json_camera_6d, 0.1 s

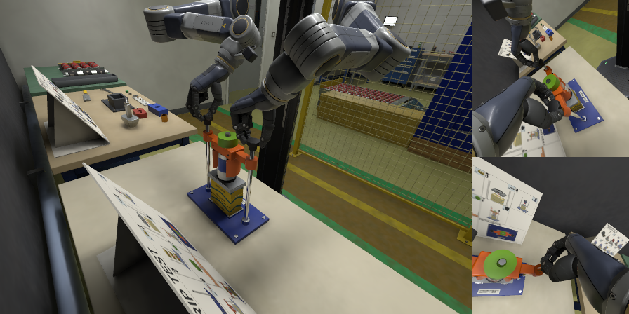R -85 -119 628, -5 86 50, -93 14 -33, 2, tips 31 46 117, 24 62 125, 5 66 125, -10 43 56, -22 42 51. L 39 -39 512, -6 85 53, 67 42 -61, 24, tips 27 -27 124, 22 -68 126, 4 -63 125, -10 -43 55, -22 -42 51. Base. Camera 517, 5 -86 -51
{"right": {"position": [-0.085, -0.119, 0.628], "rotation": [0.353, 0.485, -0.800, -0.934, 0.142, -0.327], "gripper": 0.002, "thumb": [0.031, 0.046, 0.117], "index": [0.024, 0.062, 0.125], "middle": [0.005, 0.066, 0.125], "ring": [-0.010, 0.043, 0.056], "little": [-0.022, 0.042, 0.051]}, "left": {"position": [0.039, -0.039, 0.512], "rotation": [0.741, -0.319, 0.591, 0.670, 0.423, -0.610], "gripper": 0.024, "thumb": [0.027, -0.027, 0.124], "index": [0.022, -0.068, 0.126], "middle": [0.004, -0.063, 0.125], "ring": [-0.010, -0.043, 0.055], "little": [-0.022, -0.042, 0.051]}, "base": [0.000, 0.000, 0.000]}

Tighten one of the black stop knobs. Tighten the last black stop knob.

{"right": {"position": [-0.082, -0.120, 0.634], "rotation": [0.361, 0.498, -0.789, -0.932, 0.154, -0.329], "gripper": 0.025, "thumb": [0.025, 0.028, 0.122], "index": [0.024, 0.068, 0.125], "middle": [0.005, 0.072, 0.125], "ring": [-0.011, 0.042, 0.056], "little": [-0.021, 0.042, 0.051]}, "left": {"position": [0.040, -0.040, 0.513], "rotation": [0.746, -0.316, 0.587, 0.664, 0.425, -0.615], "gripper": 0.029, "thumb": [0.025, -0.024, 0.124], "index": [0.021, -0.072, 0.126], "middle": [0.004, -0.067, 0.125], "ring": [-0.010, -0.043, 0.056], "little": [-0.022, -0.042, 0.051]}, "base": [0.000, 0.000, 0.000]}
